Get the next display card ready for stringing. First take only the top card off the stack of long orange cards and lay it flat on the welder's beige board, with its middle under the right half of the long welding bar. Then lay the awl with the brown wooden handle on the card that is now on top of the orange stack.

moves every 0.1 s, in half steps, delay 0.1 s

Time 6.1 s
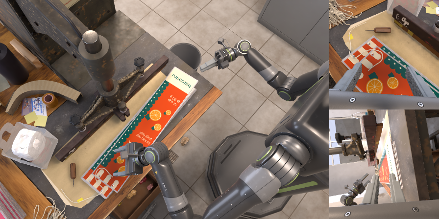C569 R549791411412518457516598508018e653796389 L459776300429570498498500600080e532756238

R504500500
hold
hold
R498512496498498504500
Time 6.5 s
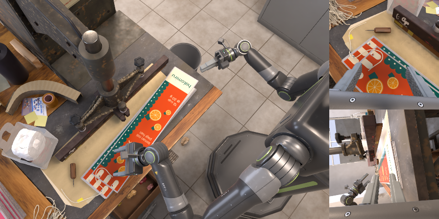C569 R549791411412518457516598508018e653796389 L459776299428570498498500600080e532756238

R493526489497498508500
R490534481495500511500
R487534477494500513500
R485522476495500511500
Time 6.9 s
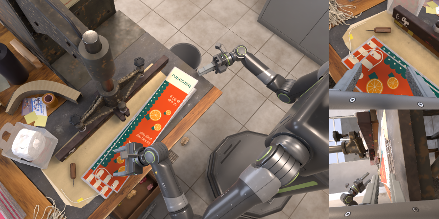C569 R547797408411511456509599505018e653796387 L459776299428570498498500600080e532756238

R485510476497500506500
R485502474499500506500
R485500476499500506500
R487498477498500504500
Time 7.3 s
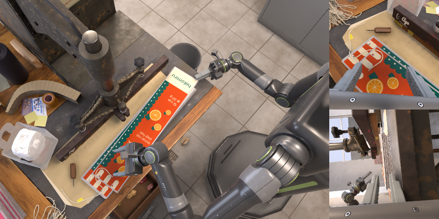C569 R543799402411504455503600503018e650796381 L459776299428570498498500600080e532756238

R490498481498500504500
R495498489
hold
hold
